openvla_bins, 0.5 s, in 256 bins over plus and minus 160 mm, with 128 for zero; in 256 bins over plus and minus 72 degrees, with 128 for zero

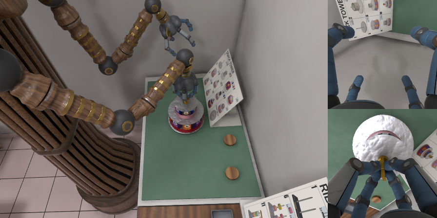R 121 -69 1241, 8 60 79, 99 5 -14, 7, tips 0 -14 177, 14 1 177, 5 13 178, -11 -1 176. L 105 -391 1266, 56 40 73, -55 83 -3, 153, tips 0 87 179, 86 0 179, 0 -86 179, -86 0 179. Base. Camera 1195, -9 -60 -79

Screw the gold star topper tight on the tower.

127 129 130 128 127 125 2 126 107 143 156 138 150 140 157 151 107 117 144 128 128 128 128 128 128 201 128 128 128 128 128 128 128 128 128 128 128 128 128 128 128
